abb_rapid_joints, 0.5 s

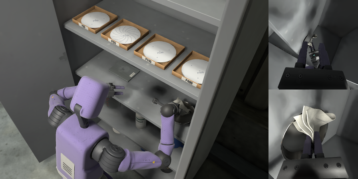R joints 67 38 -23 104 -138 92 -73, 528 -204 62, 70 7 -71, 69 17 70, 4. L joints 52 56 -29 141 45 -57 -41, 428 87 89, 77 -54 -34, 42 2 91, 24. Torso joints 130. Camera -225 -531 1110, 51 42 -75, 63 -78 0
T_ROB_R: MoveAbsJ [66.7,38.2,-22.9,104.2,-138.2,92.4,-72.9], vmax, fine, tool0;
T_ROB_R: g_MoveTo 4.4;
T_ROB_L: MoveAbsJ [52.1,56.4,-29.2,140.5,45.2,-57.3,-40.8], vmax, fine, tool0;
T_ROB_L: g_MoveTo 24.2;
Set_torso [129.7];

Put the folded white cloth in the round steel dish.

T_ROB_R: MoveAbsJ [66.5,38.8,-23.7,103.1,-137.5,93.7,-73.5], vmax, fine, tool0;
T_ROB_R: g_MoveTo 4.6;
